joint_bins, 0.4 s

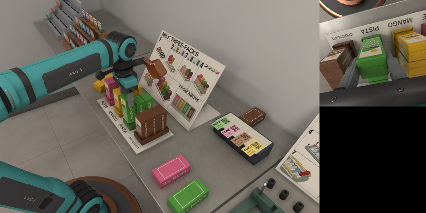R joints -18 -29 122 0 87 17, 350 96 143, 0 0 -100, -2 100 0, 48. Base. Camera 80 -555 694, 42 64 -64, 84 -54 0

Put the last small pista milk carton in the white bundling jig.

129 129 130 128 124 127 102 128 128 128
